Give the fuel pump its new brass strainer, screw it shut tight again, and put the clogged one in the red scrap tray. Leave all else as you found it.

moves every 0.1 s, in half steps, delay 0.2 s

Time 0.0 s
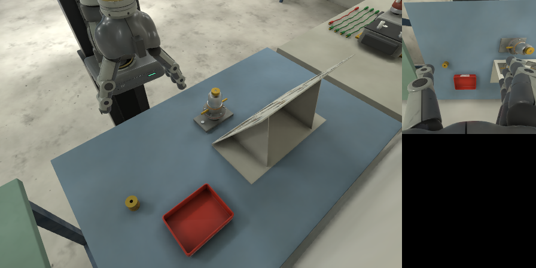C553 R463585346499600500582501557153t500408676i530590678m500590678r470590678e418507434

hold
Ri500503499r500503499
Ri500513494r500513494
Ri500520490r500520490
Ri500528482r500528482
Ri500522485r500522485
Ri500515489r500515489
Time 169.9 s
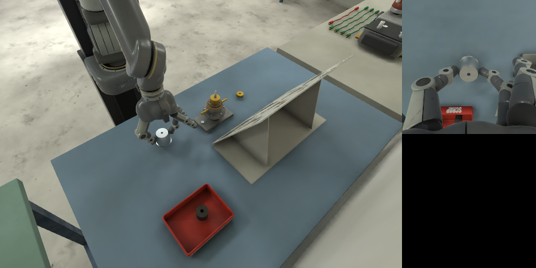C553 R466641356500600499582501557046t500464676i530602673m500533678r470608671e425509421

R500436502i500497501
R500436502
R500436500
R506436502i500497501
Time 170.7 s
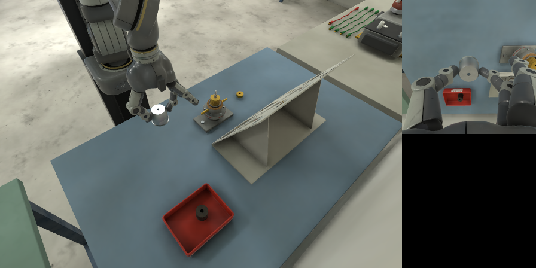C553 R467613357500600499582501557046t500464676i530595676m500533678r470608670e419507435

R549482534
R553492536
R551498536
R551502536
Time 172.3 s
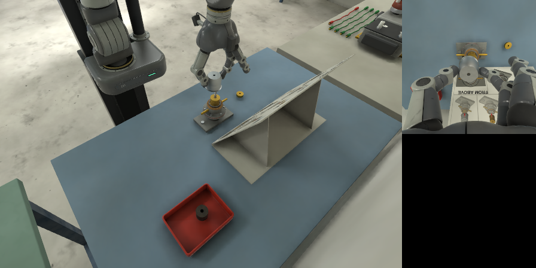C553 R509607386499600499582501557046t500464676i530594676m500533678r470608670e427508431

R500534500
R500530500
R500526500
R500522498
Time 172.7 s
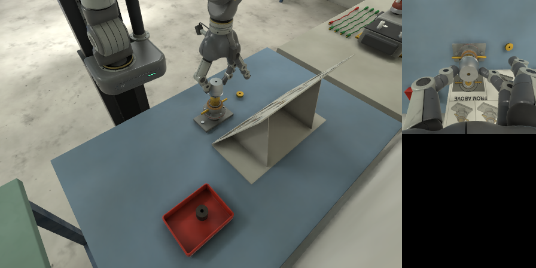C553 R510615387499600499582501557046t500464676i530594676m500533678r470608670e430508428

R500518500
R500512500
R498508500
hold
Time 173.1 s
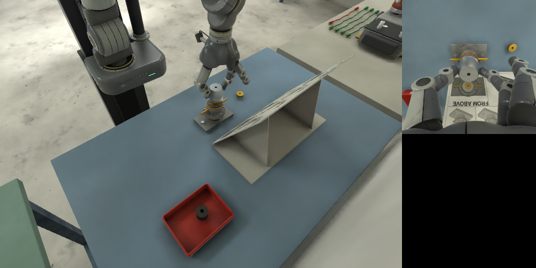C553 R511620387499600500582501557046t500464676i530594676m500533678r470608670e431509426

hold
hold
R502500500
R502502498
hold
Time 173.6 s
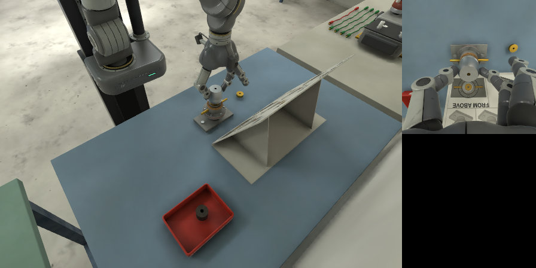C553 R510621387499600499582501557046t500464676i530594676m500533678r470608670e431509426

R500502500
R500504500
R500506500
R498504500
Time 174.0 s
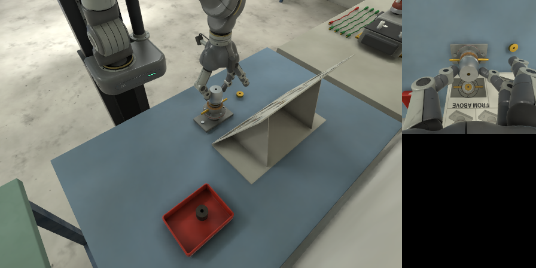C553 R511621386499600499582501557046t500464676i530594676m500533678r470608670e432509426

R498504500
R500504500
R502504500
R500504500
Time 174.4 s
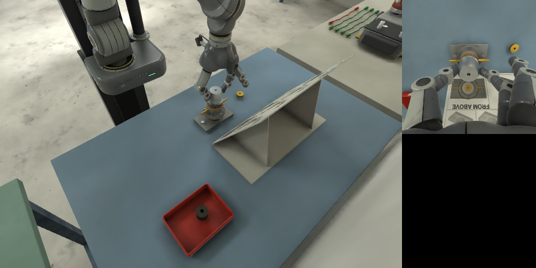C553 R511622386499600499582501557046t500464676i530594676m500533678r470608670e432509426

R500506500
R500506500
R500506500
R500506500
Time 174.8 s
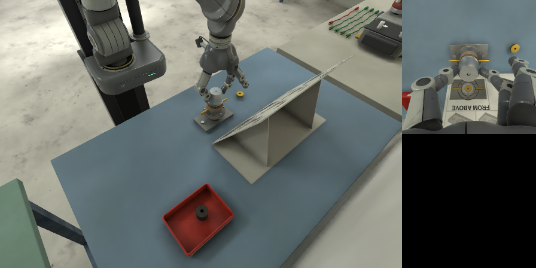C553 R511624386499600499582501557046t500464676i530594676m500533678r470608670e432509425

R500506498
R500506498
R500504500
R500504500
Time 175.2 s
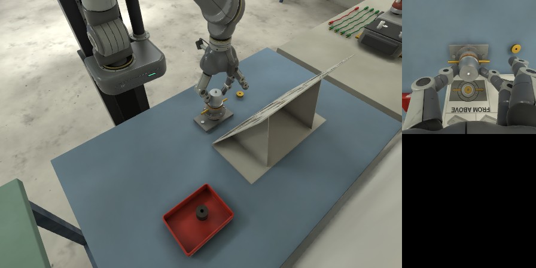C553 R511625386499600499582501557046t500464676i530594676m500533678r470608670e433510424

R500504500
R500504500
R500502500
R500502500
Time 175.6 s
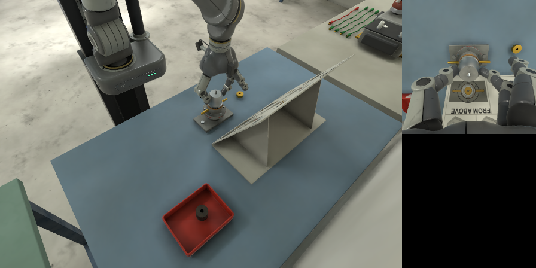C553 R511626386499600499582501557046t500464676i530594676m500533678r470608670e433510424

R500504500
hold
R500500500
hold
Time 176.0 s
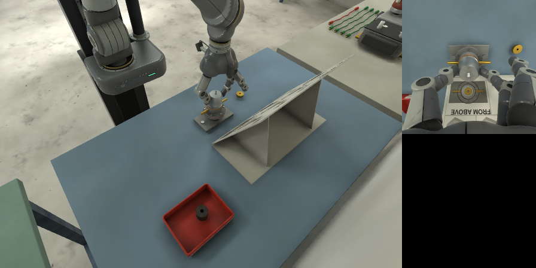C553 R511627386500600499582501557046t500464676i530594676m500533678r470608670e433510424

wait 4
Rt500507499m500490498
Rt500503499m500496499
Rt500499500m500501500
Rt500498500m500502500
Rt500497500m500503500
Rt500496500m500504500
Rt500495500i500514493m500505500r500508495
Rt500497500i500517491r500512491
Ri500517490m500502500r500512491
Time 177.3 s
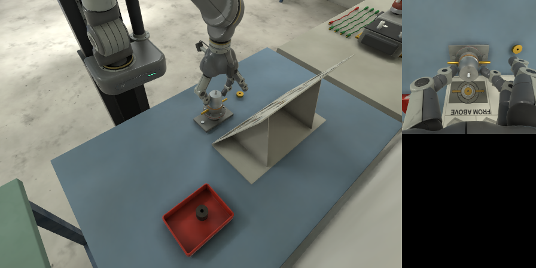C553 R511627386499600499582501557053t500461676i530594676m500537678r470608670e433510424

Ri500516489r500509493
Ri500514489r500505496
Ri500511491r500505495
hold
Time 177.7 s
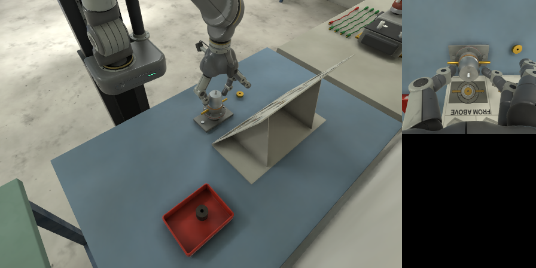C553 R511627386499600499582501557058t500459676i530615664m500539678r470620661e433510424

Ri500503497r500504496
Ri500502499
R500498500
R500490500
R500478500
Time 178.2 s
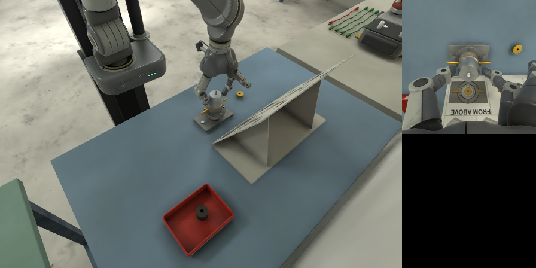C553 R511627386499600499582501557058t500459676i530624657m500539678r470620661e433510424

R500462500
R502450502r500505496
R508442508
R517438517
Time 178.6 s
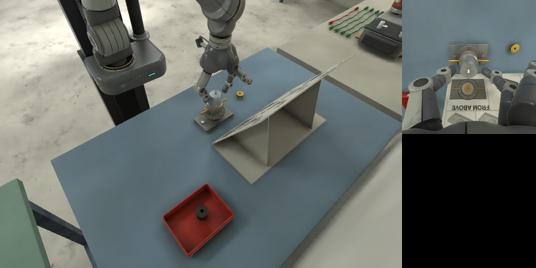C553 R511622386500600499582501557058t500459676i530625657m500539678r470621661e432509426

R531454533
R544478548
R550496556
R550502558
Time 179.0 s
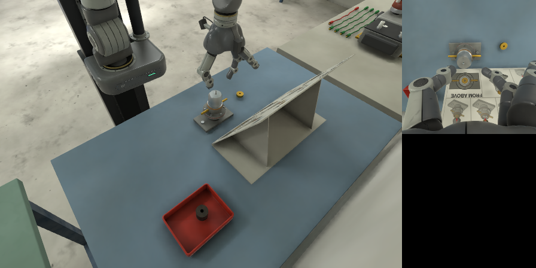C553 R515610390500600499582500557058t500458676i530625657m500539678r470625657e430508429

R550504558
R550506558
R550516554
R546530548
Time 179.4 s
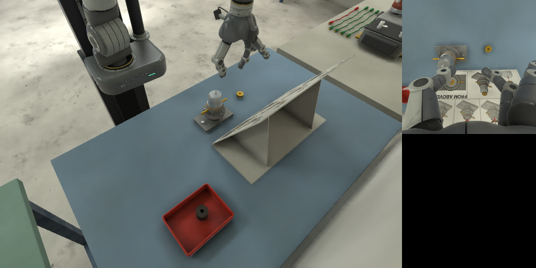C553 R526610403499600499582501557058t500458676i530625657m500539678r470625657e436510427

R538546541
R529560533
R521568521
R512572510
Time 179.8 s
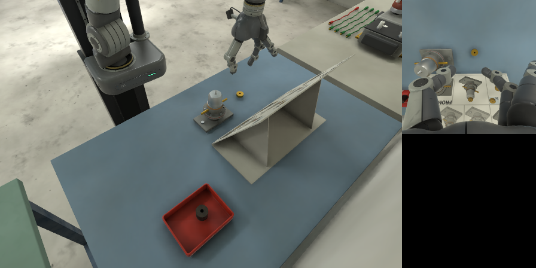C553 R536616414499600499582501557058t500458676i530625657m500539678r470625656e445513424

R504570504
R500564502
R500556502
R500548500
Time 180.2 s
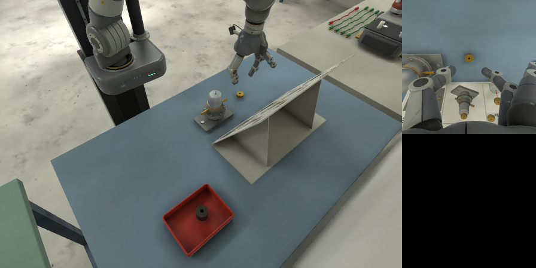C553 R540631417499600499582501557058t500458676i530625657m500539678r470625656e453517420

R500540500
R500532500
R500524500
R498516498
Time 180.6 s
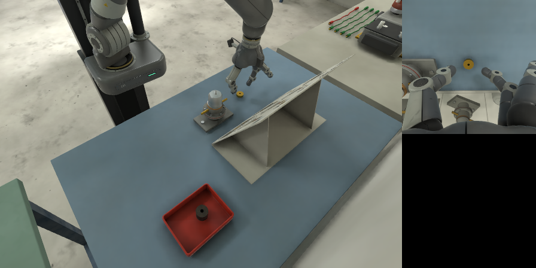C553 R540643417499600499582501557058t500458676i530625657m500539678r470625656e458520418

R498508498
R500504500
hold
hold
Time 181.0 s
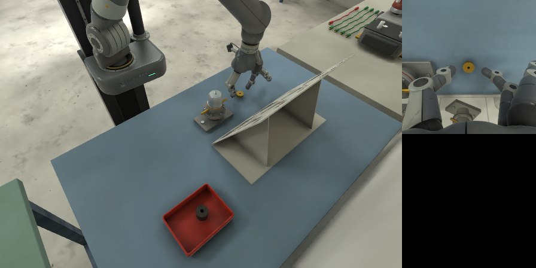C553 R540647417499600499582501557058t500458676i530625657m500539678r470625656e459521417

Rt500503500m500496500
R498502500t500511500m500489500
R498508500t500503500i500499501m500495499r500498502
R500512498t500502500i500500499m500498500r500499500
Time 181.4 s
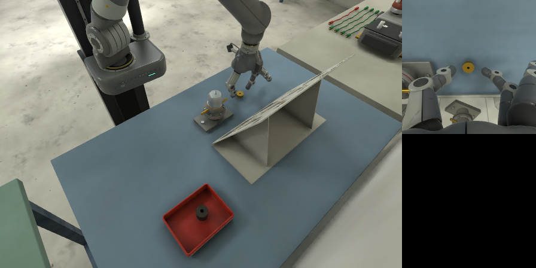C553 R540647417499600499582501557056t500459676i530625657m500538678r470625656e460521417

R500510498t500501500m500499500
R498508500t500504499i500499500m500494499r500499501
R498506500t500503500i500503497m500498500r500503497
R500504500t500501500
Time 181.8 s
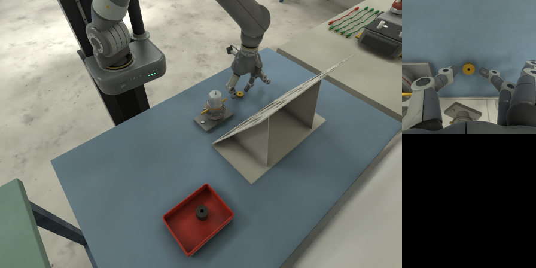C553 R539649417499600499582501557046t500464676i530621660m500533678r470621660e460521416

Rt500503500i500505496m500496500r500502498
R500502500t500502500i500505496m500498500r500503497
R500504498m500497500
R500504498t500505499i500499500m500494498r500502499
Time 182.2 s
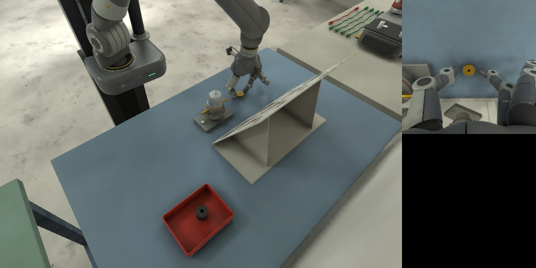C553 R539650417499600499582501557041t500466676i530621661m500530678r470621660e461522416

R500502500t500501500i500501499m500499500r500504496
R500502500t500501500i500503497m500502500r500504496
R500504500i500503497m500504501
Ri500505496
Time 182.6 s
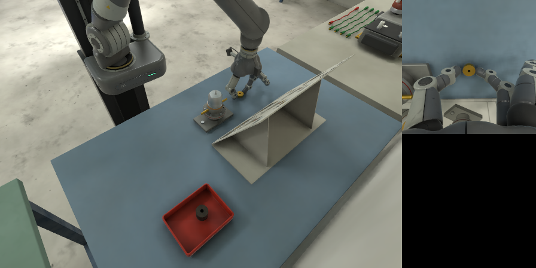C553 R539651417499600499582501557033t500470675i530620661m500525677r470622659e461522416

hold
hold
Rt500500501
hold
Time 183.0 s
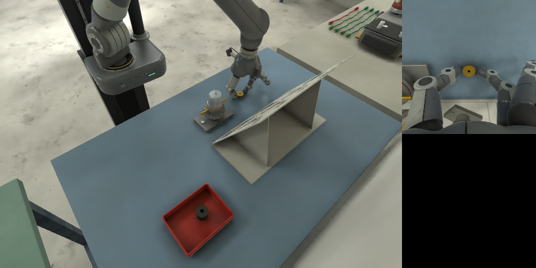C553 R539651417499600499582501557036t500469675i530623659m500528678r470625657e462522416

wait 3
Rt500505500i500501499m500496500
hold
Rt500506500
Rt500506500i500502498m500496501
Rt500506500m500496501
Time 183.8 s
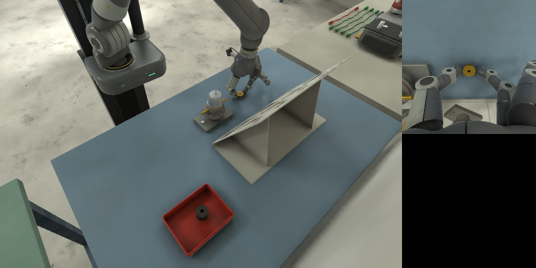C553 R539651417499600499582501557031t500472676i530623659m500526678r470625657e462522416

Rm500496500
Rt500502499i500502498m500497499r500500501
Rt500505498i500500499m500493497r500496503
Rt500507497i500496503m500488496r500493506
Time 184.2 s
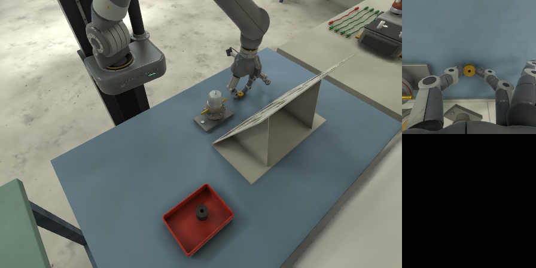C553 R539651417499600499582501557025t500476677i530622659m500524679r470625657e461522416

Rt500508497i500493506m500488496r500490508
Rt500508497i500493505m500488496r500492506
Ri500495504r500495504
Ri500496503r500498501
